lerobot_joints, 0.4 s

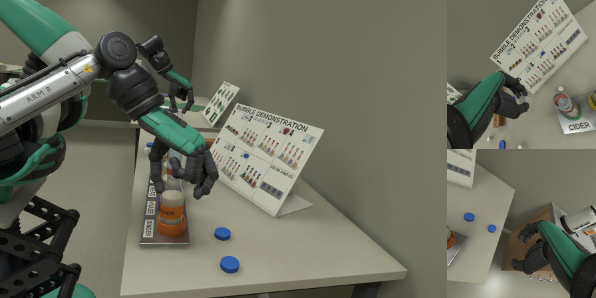R joints 123 96 -70 123 85 -91 37, 442 -399 1019, 0 0 -100, 98 -21 0, 47, tips 15 15 124, 24 78 125, 6 78 125, -10 40 66, -21 39 59. L joints 152 56 -102 119 90 -88 69, 495 169 1043, 0 0 -100, -99 -14 0, 13, tips 15 -33 124, 24 -60 125, 6 -62 125, -11 -43 56, -22 -42 51. Torso joints 129. Base. Camera 385 -835 1231, 26 92 -30, 96 -24 12
{"right_j1.pos": 122.6, "right_j2.pos": 96.2, "right_j3.pos": -70.5, "right_j4.pos": 122.8, "right_j5.pos": 85.0, "right_j6.pos": -91.4, "right_j7.pos": 36.6, "right_grip.pos": 49, "right_thumb_x.pos": 14.8, "right_thumb_y.pos": 15.4, "right_thumb_z.pos": 124.1, "right_index_x.pos": 24.3, "right_index_y.pos": 77.8, "right_index_z.pos": 125.3, "right_middle_x.pos": 6.0, "right_middle_y.pos": 77.9, "right_middle_z.pos": 124.7, "right_ring_x.pos": -9.7, "right_ring_y.pos": 40.3, "right_ring_z.pos": 66.3, "right_little_x.pos": -21.0, "right_little_y.pos": 39.2, "right_little_z.pos": 59.4, "left_j1.pos": 151.8, "left_j2.pos": 55.7, "left_j3.pos": -101.6, "left_j4.pos": 119.3, "left_j5.pos": 89.6, "left_j6.pos": -87.9, "left_j7.pos": 69.3, "left_grip.pos": 14, "left_thumb_x.pos": 15.1, "left_thumb_y.pos": -33.0, "left_thumb_z.pos": 124.3, "left_index_x.pos": 24.0, "left_index_y.pos": -59.8, "left_index_z.pos": 124.8, "left_middle_x.pos": 6.1, "left_middle_y.pos": -62.1, "left_middle_z.pos": 125.0, "left_ring_x.pos": -10.6, "left_ring_y.pos": -43.2, "left_ring_z.pos": 56.1, "left_little_x.pos": -22.1, "left_little_y.pos": -42.0, "left_little_z.pos": 51.3, "t1.pos": 129.2, "forward.pos": 0.0, "left.pos": 0.0, "turn_left.pos": 0.0}

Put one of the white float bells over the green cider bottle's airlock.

{"right_j1.pos": 122.6, "right_j2.pos": 96.2, "right_j3.pos": -70.4, "right_j4.pos": 122.9, "right_j5.pos": 85.0, "right_j6.pos": -91.4, "right_j7.pos": 36.7, "right_grip.pos": 50, "right_thumb_x.pos": 15.0, "right_thumb_y.pos": 14.7, "right_thumb_z.pos": 124.1, "right_index_x.pos": 24.2, "right_index_y.pos": 78.6, "right_index_z.pos": 125.3, "right_middle_x.pos": 5.9, "right_middle_y.pos": 78.6, "right_middle_z.pos": 124.7, "right_ring_x.pos": -9.8, "right_ring_y.pos": 39.8, "right_ring_z.pos": 65.9, "right_little_x.pos": -21.2, "right_little_y.pos": 39.3, "right_little_z.pos": 58.8, "left_j1.pos": 149.5, "left_j2.pos": 46.6, "left_j3.pos": -92.7, "left_j4.pos": 116.5, "left_j5.pos": 94.2, "left_j6.pos": -89.9, "left_j7.pos": 70.2, "left_grip.pos": 0, "left_thumb_x.pos": 15.2, "left_thumb_y.pos": -40.4, "left_thumb_z.pos": 122.2, "left_index_x.pos": 23.1, "left_index_y.pos": -57.1, "left_index_z.pos": 123.9, "left_middle_x.pos": 6.0, "left_middle_y.pos": -57.3, "left_middle_z.pos": 123.1, "left_ring_x.pos": -10.3, "left_ring_y.pos": -43.2, "left_ring_z.pos": 56.3, "left_little_x.pos": -21.3, "left_little_y.pos": -41.2, "left_little_z.pos": 52.1, "t1.pos": 129.2, "forward.pos": 0.0, "left.pos": 0.0, "turn_left.pos": 0.0}
